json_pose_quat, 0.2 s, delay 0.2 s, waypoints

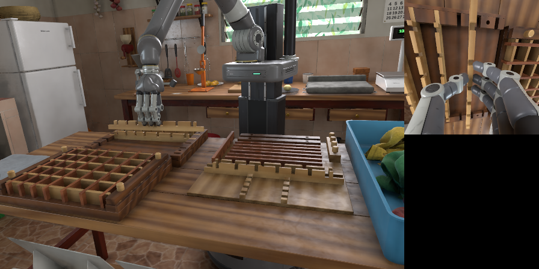R 572 -160 142, 17 6 -98, 95 26 18, 4, tips 0 -17 175, 30 10 178, 0 10 178, -30 10 178. Base. Camera 1355 626 418, -78 -55 -30, -56 82 -6
{"arm": {"position": [0.572, -0.160, 0.142], "rotation": [0.047, 0.603, 0.793, 0.075], "gripper": 0.004, "thumb": [0.000, -0.017, 0.175], "index": [0.030, 0.010, 0.178], "middle": [0.000, 0.010, 0.178], "ring": [-0.030, 0.010, 0.178]}, "base": [0.000, 0.000, 0.000]}

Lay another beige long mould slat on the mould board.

{"arm": {"position": [0.565, -0.225, 0.108], "rotation": [0.049, 0.604, 0.792, 0.075], "gripper": 0.000, "thumb": [0.000, 0.005, 0.165], "index": [0.030, -0.001, 0.173], "middle": [0.000, -0.002, 0.172], "ring": [-0.030, -0.001, 0.173]}}
